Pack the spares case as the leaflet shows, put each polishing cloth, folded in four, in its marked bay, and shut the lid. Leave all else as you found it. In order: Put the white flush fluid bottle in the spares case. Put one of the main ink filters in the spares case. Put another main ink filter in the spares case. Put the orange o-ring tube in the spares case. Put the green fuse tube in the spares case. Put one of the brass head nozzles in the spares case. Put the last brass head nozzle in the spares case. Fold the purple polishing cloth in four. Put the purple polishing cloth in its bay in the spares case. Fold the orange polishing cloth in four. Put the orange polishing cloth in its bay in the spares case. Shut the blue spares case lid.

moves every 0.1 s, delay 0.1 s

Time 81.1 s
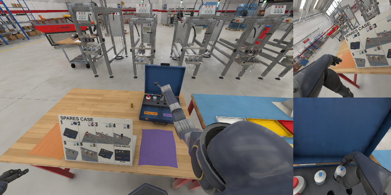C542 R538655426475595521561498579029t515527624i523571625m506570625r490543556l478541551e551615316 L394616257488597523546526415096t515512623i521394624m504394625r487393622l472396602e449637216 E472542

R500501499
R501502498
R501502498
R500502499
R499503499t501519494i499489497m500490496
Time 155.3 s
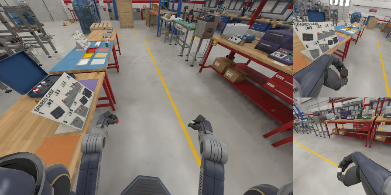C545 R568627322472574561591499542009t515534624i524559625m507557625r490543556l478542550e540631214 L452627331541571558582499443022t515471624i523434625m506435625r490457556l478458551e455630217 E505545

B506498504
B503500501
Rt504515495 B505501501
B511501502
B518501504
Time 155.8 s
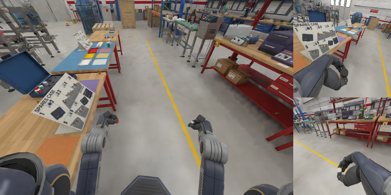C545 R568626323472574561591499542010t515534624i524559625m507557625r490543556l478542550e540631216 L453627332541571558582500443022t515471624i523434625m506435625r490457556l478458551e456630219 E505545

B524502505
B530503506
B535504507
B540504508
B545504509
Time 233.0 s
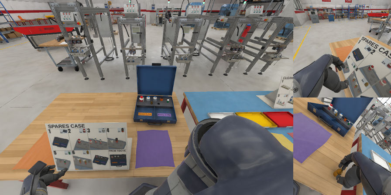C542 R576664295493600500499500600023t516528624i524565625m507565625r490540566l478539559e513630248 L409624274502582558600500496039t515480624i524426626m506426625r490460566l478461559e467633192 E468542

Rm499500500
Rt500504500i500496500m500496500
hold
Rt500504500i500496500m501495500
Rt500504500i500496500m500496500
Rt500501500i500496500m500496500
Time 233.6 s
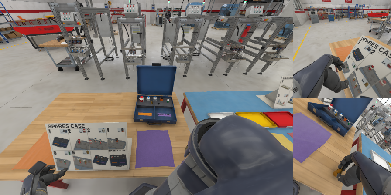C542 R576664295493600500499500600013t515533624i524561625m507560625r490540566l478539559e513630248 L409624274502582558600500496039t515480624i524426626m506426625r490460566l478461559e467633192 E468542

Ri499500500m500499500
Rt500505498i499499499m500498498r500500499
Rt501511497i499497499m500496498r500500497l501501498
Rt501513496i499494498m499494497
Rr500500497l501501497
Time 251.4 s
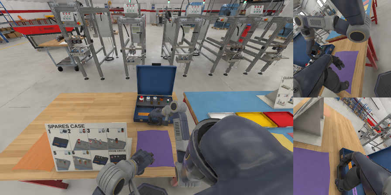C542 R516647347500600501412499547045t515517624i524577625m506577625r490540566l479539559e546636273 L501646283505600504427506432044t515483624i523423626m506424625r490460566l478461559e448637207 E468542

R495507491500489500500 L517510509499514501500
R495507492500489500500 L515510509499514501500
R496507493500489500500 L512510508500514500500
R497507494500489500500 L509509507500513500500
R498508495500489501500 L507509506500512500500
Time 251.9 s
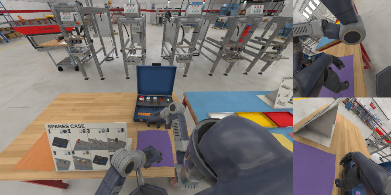C542 R513652342499600500404499528045t515517624i524577625m506577625r490540566l479539559e545636272 L510652288504600502411504454044t515483624i523423626m506424625r490460566l478461559e447636220 E468542

R500508497501490501500 L506509506500511500500
R501508499501491500500e506499504 L505508507500510500500
R501509499500492500500 L504508507500509500500
R501510499500492501500 L503509506500509500500
R499510498500492501500 L503510506500509500500
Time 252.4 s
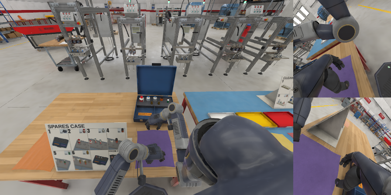C542 R513657342498600501400498509045t515517624i524577625m506577625r490540566l479539559e547636273 L514657292503600500404503473044t515483624i523423626m506424625r490460566l478461559e447635229 E468542

R500509499500493500500 L502509506500508500500
R500505499500496500500 L501504503501505500500
hold
hold
L499500498500500500500
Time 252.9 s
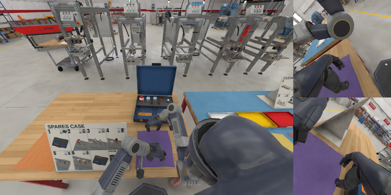C543 R513661341497600500400497499045t515517624i524577625m506577625r490540566l479539559e548636274 L515661295503600500401503485044t515483624i523423626m506424625r490460566l478461559e446633233 E468542

L499500499
R498499499500499500500 B500500499
R497499499 L498499499 B500500497
R496500499500499500500 L497499499500499500500 B500500495
R494500499500499500500 L496500499500498500500 B500499494
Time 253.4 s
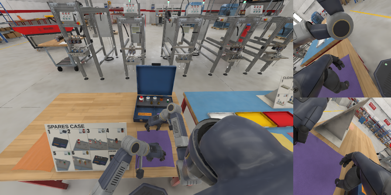C542 R513661341497600500400497499045t515517624i524577625m506577625r490540566l479539559e548636275 L514661295503600500401503485044t515483624i523423626m506424625r490460566l478461559e446633233 E468542

R492499499500498500500 L495500499500498500500 B500499492
R491499499500498500500 L494500499500498500500 B500499490
R489499499500498500500 L492499499500498500500 B499499488
R487499499501497500500 L491499499500497500500 B499499487
R487499498501497500500 L491499499500497500500 B500499485
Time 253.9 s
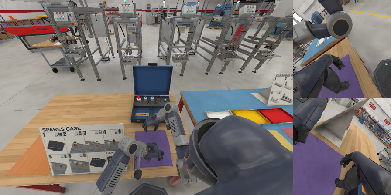C542 R508661341497600499400497495045t515517624i524577625m506577625r490540566l479539559e549636277 L511661295503600500402503481044t515483624i523423626m506424625r490460566l478461559e446634231 E468542

R485499498500497500500 L491500499500497500500 B500499484
R484499499500497500500 L490500499500497500500 B499499482
R483500498500496500500 L489500498500496500500 B499498481
R482499497500496500500 L488499498500496501500 B500498480
R481499497500496500500 L488499498500496501500 B500498479
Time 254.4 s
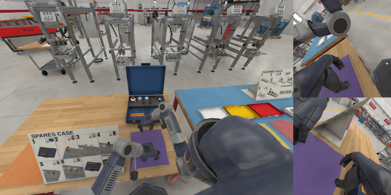C542 R500661341497600500401497489045t515517624i524577625m506577625r490540566l479539559e549635280 L506661295503600500403503475044t515483624i523423626m506424625r490460566l478461559e446635227 E468542

R480500497500496500500 L487500499500496500500 B499498478
R480499497501496501500 L487500498501496500500 B499498478
R480498496501496501500 L487499497501495500500 B499499477
R479499495500495500500 L487499497500495500500 B499498476
R479500495500495500500 L486500497500496500500 B500498476
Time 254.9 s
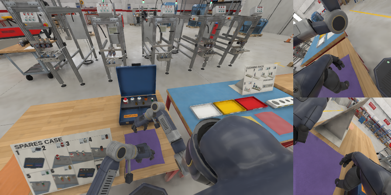C542 R489661340497600500402497481045t515517624i524577625m506577625r490540566l479539559e549634285 L499661294503600501406503467044t515483624i523423626m506424625r490460566l478461559e446636221 E468542

R479500495500496500500 L486500497500496500500 B500498477
R479500495500496500500 L486500497500495500500 B499498477
R480499494500495501500 L487500496500495500500 B499498476
R481498494501495501500e499496512 L488499495500496500500 B499498476
R481499494501496500500 L487499496500496500500 B499498477
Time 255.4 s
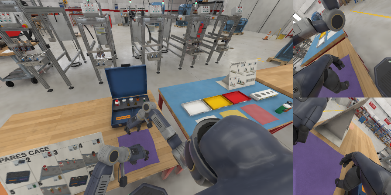C542 R477661338497600499404497472045t515517624i524577625m506577625r490540566l479539559e547632291 L492661293503600501409503459044t515483624i523423626m506424625r490460566l478461559e447637215 E468542

R481500494500496500500 L488500497500496501500 B500498479
R481500493500496500500 L488500496500496501500 B500499479
R482499493500496500500 L488500496500496500500 B499499480
R484499493500496501500 L489499496500496500500 B499498481
R486499493500497501500 L491499495500496500500 B500498482
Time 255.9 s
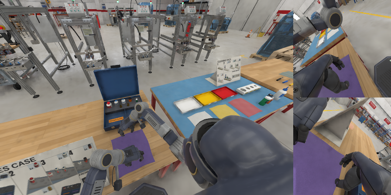C543 R467661335498600499407498464045t515517624i524577625m506577625r490540566l479539559e545630297 L485661291503600501413503452044t515483624i523423626m506424625r490460566l478461559e449637210 E468542

R487499495500497500500 L492500496500497500500 B500499483
R487499495500497500500 L492500497500497500500 B499499485
R488499494500497500500 L492500496 B499499486
R490499494 L493499496500498500500 B500499488
R492499496500498500500 L495499497500498500500 B500499490
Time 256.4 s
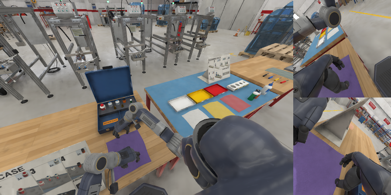C542 R460661332498600499409497458045t515517624i524577625m506577625r490540566l479539559e541628301 L480661290503600501415503447044t515483624i523423626m506424625r490460566l478461559e450637206 E468542

R494500497 L496500498500498500500 B500499491
R495500497501499501500 L497500498 B500500493
R496500497501499501500 L498500498500499500500 B500500495
R497499497 L498500498 B500500497
hold
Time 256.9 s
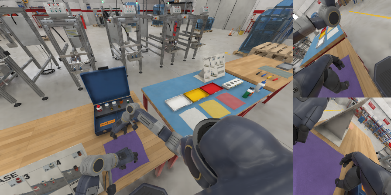C542 R456661330497600499410497456045t515517624i524577625m506577625r490540566l479539559e540628302 L478661289503600501417503444044t515483624i523423626m506424625r490460566l478461559e451637204 E468542

hold
hold
E507503
E529512
E559524
E581533
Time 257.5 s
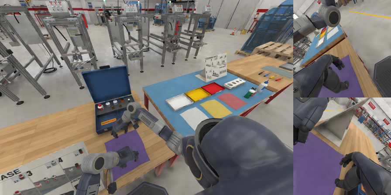C543 R460660332497600499409497459045t515517624i524577625m506577625r490540566l479539559e542627301 L480660290503600501415503447044t515483624i523423626m506424625r490460566l478461559e450636207 E470543

E583534
E563526
hold
hold
hold
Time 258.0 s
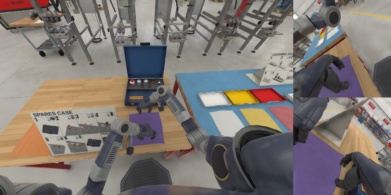C552 R500657342497600500400497495045t515517624i524577625m506577625r490540566l479539559e566624284 L503657296503600500402503481044t515483624i523423626m506424625r490460566l478461559e446633228 E491552

hold
hold
hold
R499501499 L499502499
R498511499500499500500 L497513498500499500500
R497521498 L496522498
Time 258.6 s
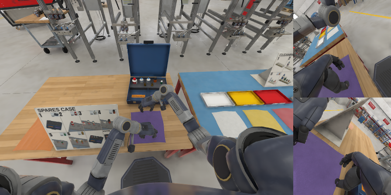C552 R501658342497600501400497496045t515517624i524577625m506577625r490540566l479539559e566624283 L504658296503600500402503483044t515483624i523423626m506424625r490460566l478461559e446633229 E492552

R497518498500499500500 L497520498
R498511498 L500512498
R499508499 L501507498
R500507499 L500506499
R501504499 L500504499
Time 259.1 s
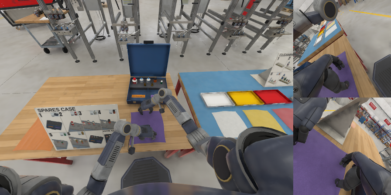C552 R500666342497600500400497495045t515517624i524577625m506577625r490540566l479539559e565625281 L503667295503600500402503482044t515483624i523423626m506424625r490460566l478461559e446633225 E492552

R500501500
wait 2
R500499499
hold
R501499499
hold
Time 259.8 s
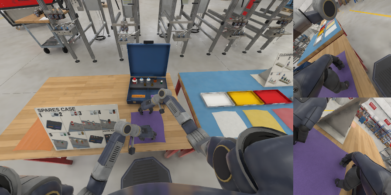C552 R500667342497600500400497495045t515517624i524577625m506577625r490540566l479539559e565625281 L503667295503600500402503482044t515483624i523423626m506424625r490460566l478461559e446633225 E492552

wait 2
R500500499
R500502499 L500501499
R500503499 L500503499
R499503499 L500503499
R499502499 L500503499
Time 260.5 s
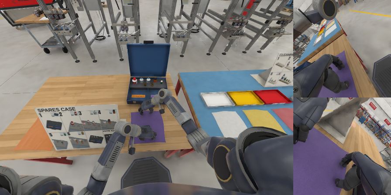C552 R501668342497600500400497495045t515517624i524577625m506577625r490540566l479539559e565625281 L503668295503600500402503482044t515483624i523423626m506424625r490460566l478461559e446633225 E492552

R500502499 L500503499
R500503499 L499504499
R500503499
hold
L500503499
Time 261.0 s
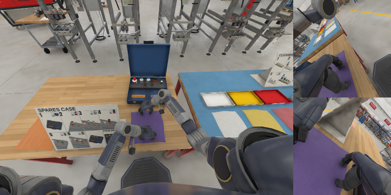C552 R501669343497600500400497495045t515516624i524577625m506577625r490540566l479539559e565625282 L503669296503600500402503482044t515482624i523423626m506424625r490460566l478461559e446633225 E492552

L500503499500500500500
Lt500501501
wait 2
R500503499499500500500t500501501
R500503499499500499500 L500502499500500501500
R500503499500500498500
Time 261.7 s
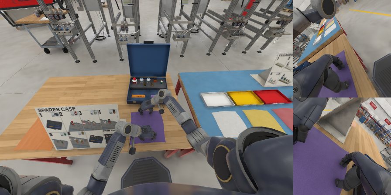C552 R500668343498600500400498495045t515517624i524577625m506577625r490540566l479539559e565625282 L503669296502600500402502482044t515483625i523423626m506424625r490460566l478461559e446633225 E492552

L500503499499500501500t500502500
hold
R500503499500500500500 L499503499500500501500i501500500
hold
Rt499500499
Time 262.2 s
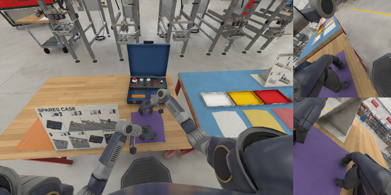C552 R501668343500600500400500495045t515517625i524577625m506577625r490540566l479539559e565625282 L503669296500600500402500482045t515483625i524423626m506424625r490460566l478461559e446633226 E492552

Li500501499
hold
Rm500500501 Lt500502499
Rt500503500i500498500m500498501 Lt500499499i500502500m500502500
Rt501513498i500494499m500495499r500500499l500500499 Lt501489498i499504500m500505499r500500499l501500499
Rt502526494i499487498m500488497r500500497l500500497 Lt502475495i499511499m500511497r500500497l501500498
Rt503531490i499484496m499485495l501500497 Lt503464488i498517496m500517494l501500497
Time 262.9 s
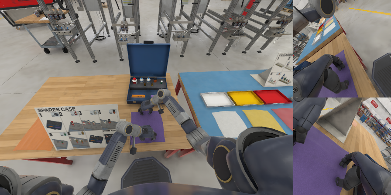C552 R500669343500600500400500495034t515524623i524572625m506573624r490540565l478539559e565625282 L503669295500600500402500482035t516477623i523426625m506427624r490460565l479461559e446633226 E492552

Rt501517495i499489498m499490497r500500497l501501497 L500503499t499509502i500498501m500496502r500500501l500500501
Rt500500501i500497500m500497500r500500497l501501498 L500502499i501490502
R500499499t499493505i500501502m500500503l501501498 L499500499i502484503
Rt499495503i500500501m500499502r500501497l500500498 Lt499510501i502487502m500494501
Rt500500501i500498501m500497501l500500498 Lt500507501i502490502m500495501
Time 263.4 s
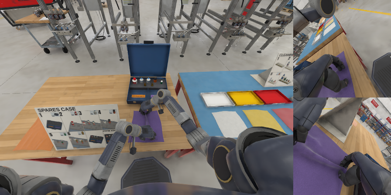C552 R501669343500600500400500495005t516541620i523560623m506562623r490540561l479540555e565625282 L503669296500600500402500482034t515477624i523427625m506428625r490460566l479461559e446633226 E492552

Rt500504499i500497500m500496499r500501497l500500498 L501502499t500506501i501492501
Ri500497500l500501498 Lt500502501
Rt500502500m500498500r500501498l500501498
Rt499497502i500500501m500501501 Lt500499499i500497500
Rt499495502i501501501r500501499l500501499
Rr500501500 Li500499500
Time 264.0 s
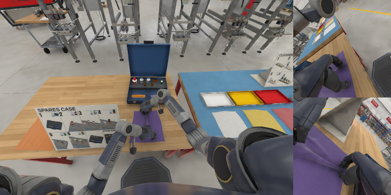C552 R501669343500600500400500495001t516542621i523557624m506558623r490542557l478541551e565625282 L503669296500600500402500482043t515481624i524422626m506424625r490460566l479461559e446633226 E492552

Rt500497502m500501501r500501501l501500501 Lm500500501
Rt500487503i501511502m501509502r500498509l501497508 Li500500501
Rt500481502i500521502m501516502r500498509
Rt500478501i500523501m500516501 Li500501500
Rt500482500i500518499m500512500 Lt500500501m500500499
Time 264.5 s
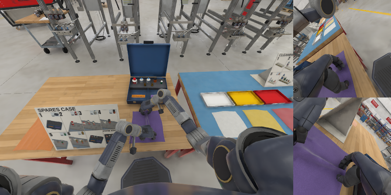C552 R501668343500600500400500495029t515526624i523570626m506570625r490540565l479539558e565625282 L503669296500600500402500482042t515481624i524423626m506425626r490460566l479461559e446633226 E492552

Rt500488499i500512499m500507500l500500501 Li500501500
Ri500506499 Li500502500
Rt499497499i500497500
Rt499500500i500492501
Rt500502500i500492501m500502501 Li500502500
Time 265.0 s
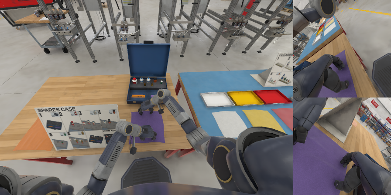C552 R501669343500600500400500495052t515512623i523582625m506577624r490540566l478539559e565625282 L503669296500600500402500482042t515481625i524424626m506425625r490460566l479461559e446633226 E492552

Rt500505501i500493501 Lt500499499i500503499
Rt500506501i500493500m500500501
hold
Ri500494500m500499501 Lt501500500i500502500
Rt500502500
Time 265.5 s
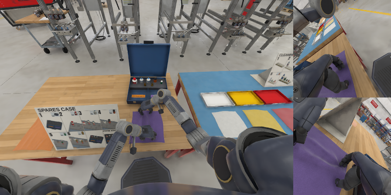C552 R500668343499600500400499495043t515517624i524574625m506577625r490540566l478539559e565625282 L503669296500600500402500482040t515481624i524426625m506425625r490460566l479461559e446633226 E492552

Rt500502500m500498501 Lm500500501
Ri500499499m500498500
Rt500502500 Li500501501m500501501
Ri500501500 Lt500500501
Ri500503500m500499500
hold
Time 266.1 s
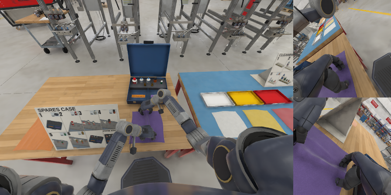C552 R500668343500600500400500495040t515519624i524572625m506575625r490540566l478539559e565625282 L504669296500600500402500482040t515481624i524427626m506426626r490460566l479461559e446633226 E492552

Rt501501500i500502500 Li500499500
hold
Rt500506500i500496500m500495500 Lt500497499i500503499m500502499
Rt500505500 Lt501479495i499511498m500510497r500500499l500500499
Rt500505500i500496500m500495500 Lt503464487i498519495m499517494r500500497l500500497
Rt500505500i500496500m500495500 Lt505459482i497522493m499520492l501500497
Rt500505500i500496500m500495500 Lt503478490i498514496m500513496r500500497
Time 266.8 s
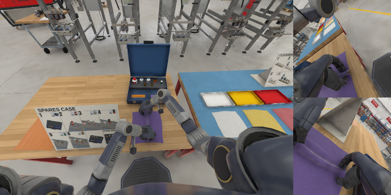C552 R501668343500600500400500495033t515523625i524570625m506570625r490540566l478539559e565625282 L503669296500600500402500482009t516461620i523437623m506436622r490460565l479461558e446633226 E492552

Rt500506499i500496500m500495500 Lt501493498i499508498m500504500r500500497l501499498
Rt500506499i500496500m500495500 L500502499t500499501i500506499m500501501l501499498
Rt500505500i500496500m500495500 Lt499504503i501504500m500499502r500500497l500500498
Ri500496500m500495500 Lt499507504i501502501m500498502l500500498
Rt500503500i500496500m500495500 Lt499507504r500499497l500500498
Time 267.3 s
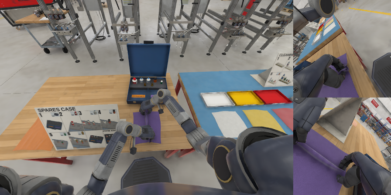C552 R500669343500600500400500495019t515529624i524564625m506562625r490540566l478539559e565625282 L503669296500600500402500482000t517455619i523441623m506442622r490460560l479460554e446633226 E492552

Rt500505500i500496500m500495500 Lm500499501r500500498
Ri500496500m500495500 Lt500506501i500496501m500498501r500500501l500500501
Rt500505500i500496500m500495500 Lt500509501i501492501m500495501r500502503l500501505
Rt500506500i500496500m500495500 Lt499512502i501490502m501493502r500500506
Rt500506500i500496500m500495500 L499502499t499511502i501490502m501493502
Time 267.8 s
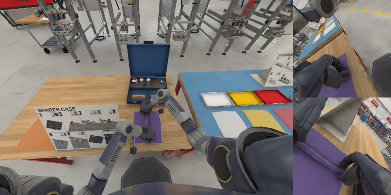C552 R501668343500600500400500495008t515533625i524558625m506554625r490540566l478539559e565625282 L503669296500600500402500482008t516464623i523442624m506440624r491460560l479461554e446633226 E492552

R499502499t500506499i500496500m500495500 Lt499509502i501491502m501494502r500499503l500500502
Rt500507499i500495500m500495500 Lt500507501i501492501m500495501r499500502l500500502
Rt500507500i500495500 Lt500506501r499500502
R500502499t500502500i500495500m500499500 L499503498t500499500i500498500m500499500
Rt500502499i500495499 L500502498t502482496i499507499m500508498r500499499l500500499
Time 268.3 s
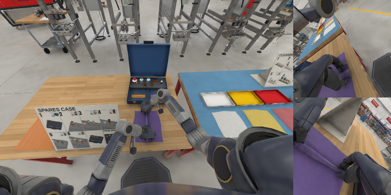C552 R500668343500600500400500495000t515537626i524552626m507549626r490540566l478539559e565625282 L503669296500600500402500482026t515473624i524432625m506433625r490460565l478461559e446633226 E492552

Rt501518494i498493497m499491496l500500499 Lt504467488i498516496m499516494r500500497l501500497
Rt503534484i495487493m498484490r500500497l501501498 L500502499t506459478i497522492m499520490
Rt506548472i493480489m496478485l501501497 Lt504471483i498517494m499515493r500500497l501499497
R500501499t507547471i494478488m496477484r500500497 L499501499i498516494r500500497
R500501499t507547471i496477488r500500497l500500498 L500502499t503475485l501499498
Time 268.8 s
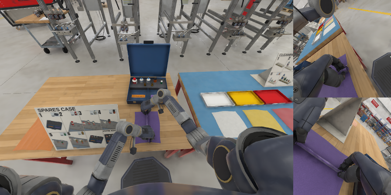C552 R500668343500600500400500495000t515539625i521551625m506548626r490540563l479540557e565625282 L503669296500600500402500482000t517453619i523441623m506444621r490460562l479461556e446633226 E492552

R500502499i494478488r500500497l500500498 Lt503477487i497515494m499511495r500499497l500500498
Rr500500497l500500498 Lt501483492i498512496m500508497l500500498
Rr500500497l501501498 Lt500490496i499509498m500504499r500499497l500500498
Rl500501498 Lt501486494i499512497m500506498l500499498
Rr500501498l500501498 Lt502480490i498515495m499510496r500499498
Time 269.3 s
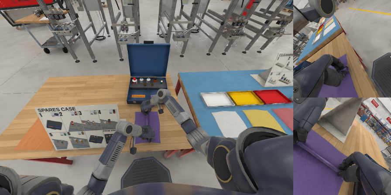C552 R501668343500600500400500495000t516540625i524551625m506547625r490540559l479540554e565625282 L503669296500600500402500482000t517453620i523441624m506446622r490459558l479460553e446633226 E492552

Rl500501498 Lt503473484i497518492m500513493l500499499
Rr499501498 Lt504469481i497520491m500515492r500499499l500499499
Rr499501499l500501499 L500502498i496521491r499499499
L500502497t502468480
Rr500502499 L500502497i490515493m499516491
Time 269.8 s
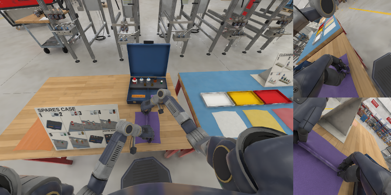C552 R500668342500600500400500495000t517540625i524551625m506547625r490542557l478542551e565625282 L503669296500600500402500481000t517451620i530446623m506447623r490458556l478458551e446633226 E492552

Lt504470480i491515493r500499500
hold
Li495519491
Lt505470480m499517490
Li494519491
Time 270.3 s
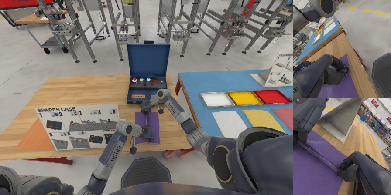C552 R500668342500600500400500495000t517540625i524551625m506547625r490543556l478542551e565625282 L503669296500600500402500482000t516450620i525445624m506447623r490457556l478458551e446633226 E492552

Li497521490
hold
Lm500518490
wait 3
R500499500 L500501499
R500496500 L500498499
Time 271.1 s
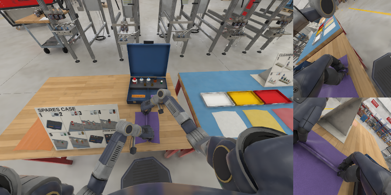C552 R500668342500600500400500495000t517540625i524551625m506547625r490543556l478542551e565625282 L503669296500600500402500482000t515450620i523443625m504447624r490457556l478458551e446633226 E492552

R500493500 L500494499
R500490500 L500491499
R500488499 L500488499
R500487499 L500486499
R501485500 L500485498
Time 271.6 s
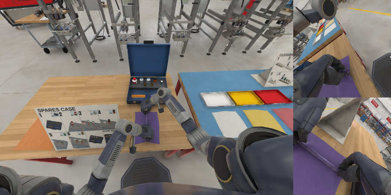C552 R500665342500600500400500495000t517540625i524551625m506547625r490543556l478542551e565625282 L503665296500600500402500482000t515450620i523443625m504447624r490457556l478458551e446633227 E492552

R501483500 L500485498
R500482499 L500484498
R500483499 L500482498
R500483500 L500482498
R499483500 L500483498
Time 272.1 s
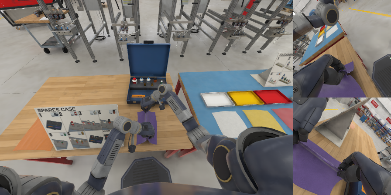C552 R501656342500600500400500495000t517540625i524551625m506547625r490543556l478542551e566624284 L503656295500600500402500482000t515450620i523443625m504447624r490457556l478458551e446633230 E492552

R499483500 L500484499
R500484500 L499484499
R500484500 L499485498
R501485499 L500487498
R501487499 L501488499
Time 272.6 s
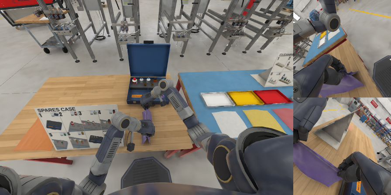C552 R501647342500600500400500495000t517540625i524551625m506547625r490543556l478542551e566622287 L503648295500600500402500482000t515450620i523443625m504447624r490457556l478458551e446633235 E492552

R500489500 L500490499
R499492500 L500493500
R499495499 L500495500
R500498499 L500497499
hold
